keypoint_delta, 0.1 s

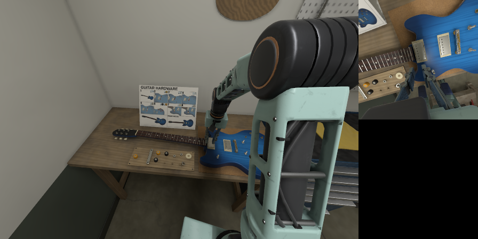R 172 552 446, 0 100 0, 99 0 -15, 24. Base. Head 15 42. Camera 687, 0 67 74, 100 0 0

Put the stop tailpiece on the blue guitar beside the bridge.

R456501496500500500500500500 B500500500
